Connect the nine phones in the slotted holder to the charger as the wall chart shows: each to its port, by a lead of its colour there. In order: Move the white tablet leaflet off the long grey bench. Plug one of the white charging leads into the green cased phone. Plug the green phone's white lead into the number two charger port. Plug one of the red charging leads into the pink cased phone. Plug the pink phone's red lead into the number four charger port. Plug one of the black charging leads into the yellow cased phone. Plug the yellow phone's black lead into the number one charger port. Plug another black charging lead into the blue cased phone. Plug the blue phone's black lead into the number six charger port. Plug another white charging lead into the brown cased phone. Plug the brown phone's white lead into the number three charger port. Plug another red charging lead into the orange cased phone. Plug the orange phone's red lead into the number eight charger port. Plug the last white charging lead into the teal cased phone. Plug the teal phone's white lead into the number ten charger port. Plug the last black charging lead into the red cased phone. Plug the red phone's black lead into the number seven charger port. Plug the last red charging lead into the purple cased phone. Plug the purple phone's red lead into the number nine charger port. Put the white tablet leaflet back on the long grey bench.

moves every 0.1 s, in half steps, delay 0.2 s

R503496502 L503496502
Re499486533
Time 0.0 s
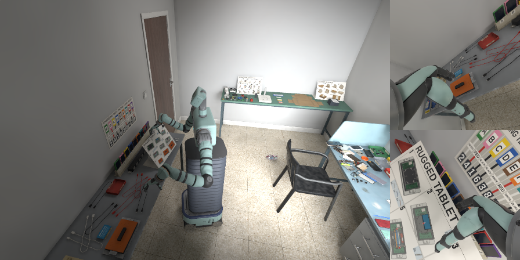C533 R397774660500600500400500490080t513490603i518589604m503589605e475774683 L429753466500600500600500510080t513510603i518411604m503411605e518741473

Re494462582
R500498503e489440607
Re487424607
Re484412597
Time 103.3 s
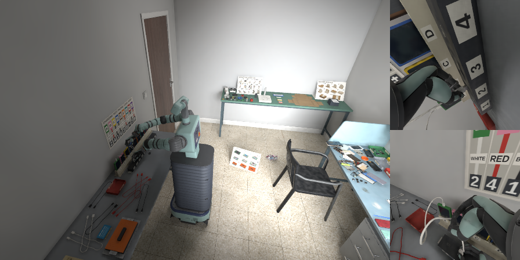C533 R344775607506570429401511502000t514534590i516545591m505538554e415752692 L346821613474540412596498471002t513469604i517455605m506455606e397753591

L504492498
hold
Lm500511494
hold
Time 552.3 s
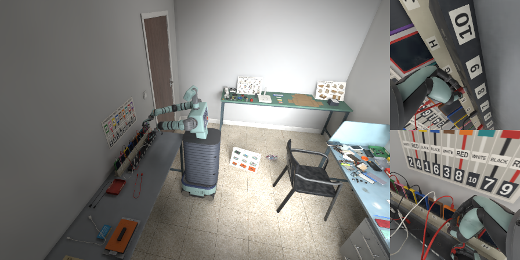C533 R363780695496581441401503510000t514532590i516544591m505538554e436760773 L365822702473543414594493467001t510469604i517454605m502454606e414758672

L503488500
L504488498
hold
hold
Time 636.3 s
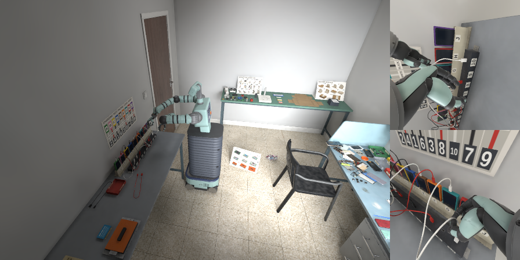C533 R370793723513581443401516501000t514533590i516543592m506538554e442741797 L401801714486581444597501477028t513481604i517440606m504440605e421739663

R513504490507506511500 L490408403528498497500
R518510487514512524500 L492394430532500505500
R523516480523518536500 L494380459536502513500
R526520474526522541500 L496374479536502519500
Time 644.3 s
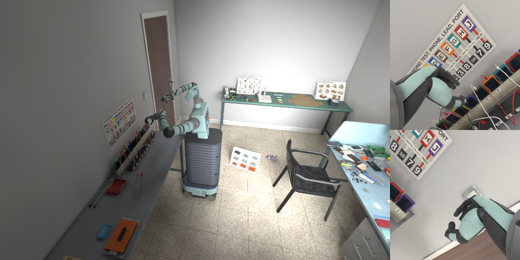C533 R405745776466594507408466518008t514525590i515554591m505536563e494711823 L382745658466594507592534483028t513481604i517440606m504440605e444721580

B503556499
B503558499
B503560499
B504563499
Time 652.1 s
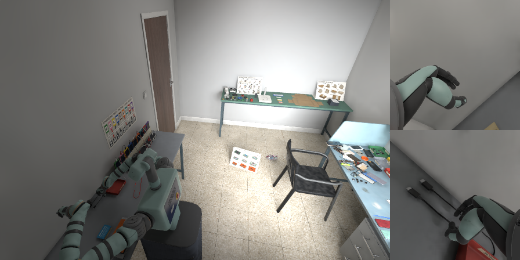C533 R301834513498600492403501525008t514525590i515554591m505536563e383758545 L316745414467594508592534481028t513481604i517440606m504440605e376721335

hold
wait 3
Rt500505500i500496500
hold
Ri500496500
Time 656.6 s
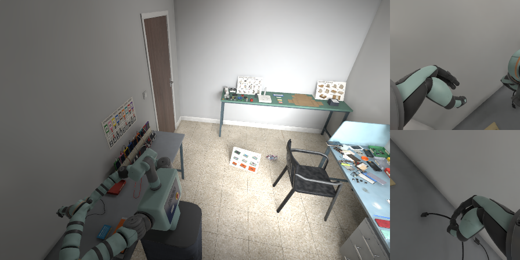C533 R299813442501600492400501508000t515532591i517543592m505538554e372752497 L316745413467594508592534481028t513481604i517440606m504440605e376721335

R535540482
R538546497
R538546500e504520508
R538548500e505520504
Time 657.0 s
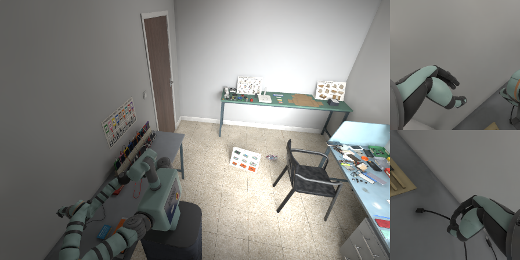C533 R304821434500600491400500505000t515532591i517543592m505538554e373757494 L316745413467594508592534481028t513481604i517440606m504440605e376721335

R538544500
R530536501
R522530502
R517526501
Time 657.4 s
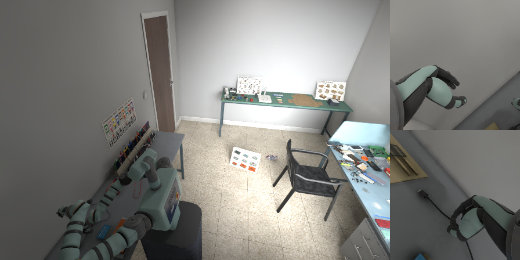C533 R312831434500600491400500505000t515532591i517543592m505538554e374761495 L316745413467594508592534481028t513481604i517440606m504440605e376721335

R513520500
R507512501t500502498i500499498m500499502
Rt500497499i499506499m500500505
Rt500493500i499510500m500500505
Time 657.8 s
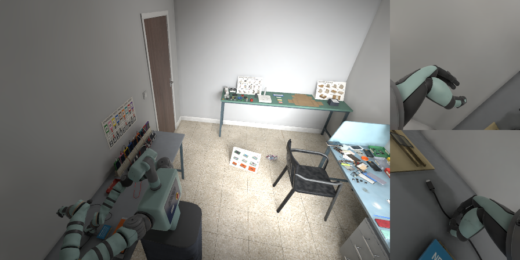C533 R314837434500600491400500505000t515532591i517543592m505538554e375764495 L316745414467594508592534481028t513481604i517440606m504440605e376721335

Rt500492501i498510501m500500505
Rt500492502i498509502m500499504
Rt500493502i498507502
Ri499506502
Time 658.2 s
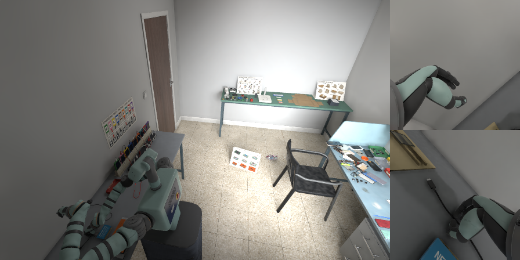C533 R314837433500600491400500505003t515528589i515551590m505537560e375764495 L316745413467594508592534481028t513481604i517440606m504440605e376721335

Ri499505502
Rt500499500i500500501
R503498502t500503499i501496499m500500498
R503482502m500500497
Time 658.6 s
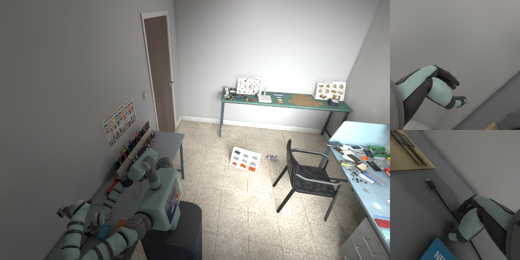C533 R314837433500600491400500505008t515524590i515555591m505536562e375764495 L316745413467594508592534481028t513481604i517440606m504440605e376721335

R503462505i500497499
R507448513500502500500t499499501i499502501m500500502
R513442526500506500500m500500502e484460536
R519432543500510500500t500498501m500500502
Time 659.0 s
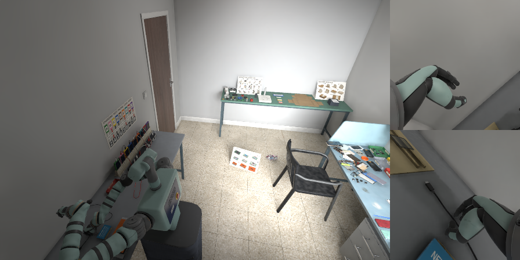C533 R315832434500600491400500505004t515527589i515551590m505536560e373761499 L316745413467594508592534481028t513481604i517440606m504440605e376721335

R524424560500512500500
R528420568501514498500
R528418571500514497500
R529420569500514497500e503438564
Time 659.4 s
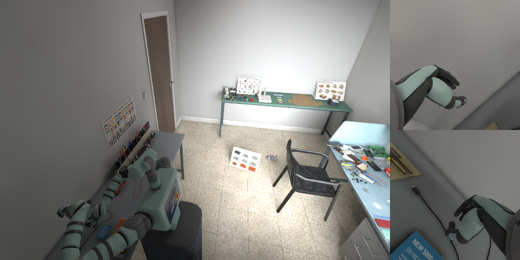C533 R319818444498600491401499513007t515525590i515554591m505536562e371749514 L316745413467594508592534481028t513481604i517440606m504440605e376721335

R527424565501514498500
R521440550501512498500
R514458534501508498500
R508476519
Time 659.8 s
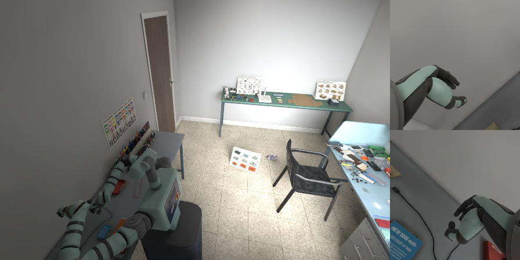C533 R324801459497600491403499523007t515525590i515554591m505536562e372737527 L316745414467594508592534481028t513481604i517440606m504440605e376720335

hold
hold
hold
hold
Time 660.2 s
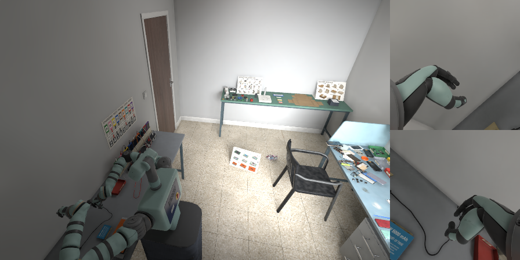C533 R326797462498600491403500525007t515525590i515554591m505536562e373735529 L316745413467594508592534481028t513481604i517440606m504440605e376721335

R503488502e501496498 L504486501e497498500
R503472502e507488498 L506472502e499488502
R504458501e511478499 L506458502e500476503
R504448501e512472497 L506448502e499472504
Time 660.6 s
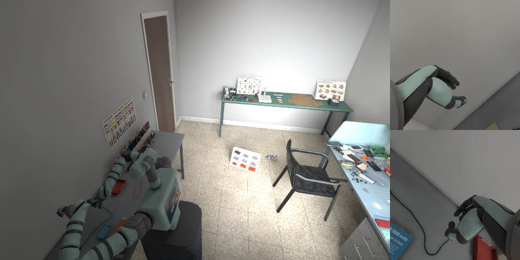C533 R326795462498600492403500525007t515525590i515554591m505536562e374733529 L316743413467594508592534481028t513481604i517440606m504440605e376719335

R504448501e512472497 L504448501e499470504
R502452501e512470497 L502452501e500468503
R502458501e511472496 L500458503e500468503
R502462501e511474496 L500460503e500468503
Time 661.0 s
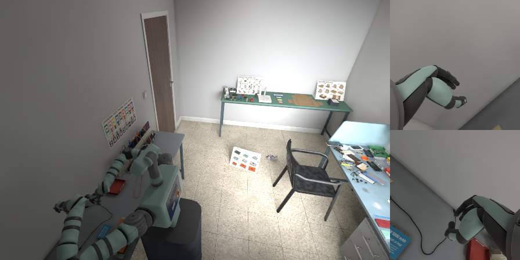C533 R326783462498600492403500526007t515525590i515554591m505536562e377726528 L317731413467594508592534481028t513481604i517440606m504440605e377712335

R502460501e511472496 L503460502e500468503
R503456502e511470496 L503456502e500466503
R503456502e510470497 L502456501e500464503
R503460502e508476496 L502460501e500468503
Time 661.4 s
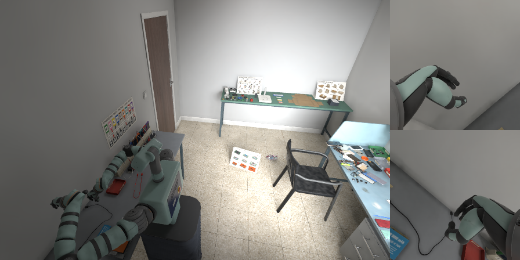C533 R326775462498600492403500526007t515525590i515554591m505536562e379719528 L317723413467594508592534481028t513481604i517440606m504440605e377704336

R502468501e508484496 L502466504e498474503
R502478501e508490496 L500476503e499478502
Re505502497 Le499490502
hold
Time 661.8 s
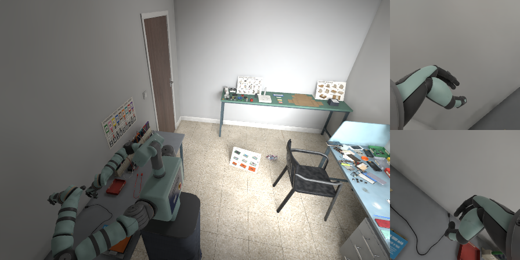C533 R326768462498600491403500525007t515525590i515554591m505536562e381714527 L316716413467594508592534481028t513481604i517440606m504440605e377697336

hold
hold
hold
R503514510502490501500
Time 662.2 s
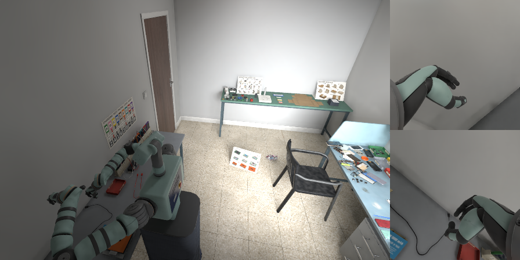C533 R326768462498600491403500525007t515525590i515554591m505536562e381715527 L316716413467594508592534481028t513481604i517440606m504440605e377697336

R503540518502478501500
R504568531503466500500
R503590541504454501500
R502606545506446502500
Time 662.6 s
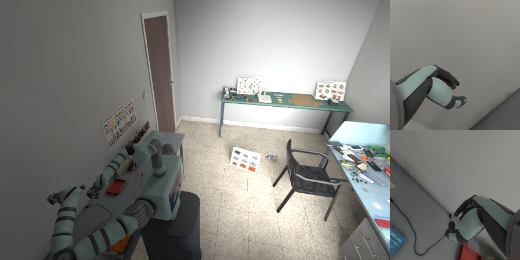C533 R326775464499600493401500514007t515525590i515554591m505536562e382718530 L316716413467594508592534481028t513481604i517440606m504440605e377697336

R502612545506442502500
R501612547505442504500e523538523
R498606547505446504500
R494602549504454501500
